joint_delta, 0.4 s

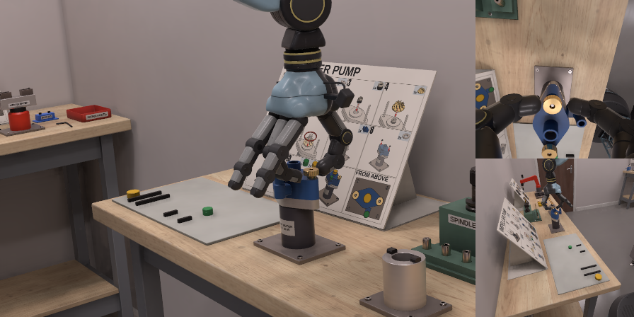R joints 67 70 53 76 122 -62 -21, 693 -499 986, 0 0 -100, -96 -28 0, 35, tips 0 -30 158, 30 124 158, 0 28 160, -30 124 157. Torso joints 677. Base. Camera 224 -1652 1334, 28 93 -24, 95 -31 -8

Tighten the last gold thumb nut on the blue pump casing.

R517525546498454471178499t500500500i500501500m500500500r500501499 B500500500
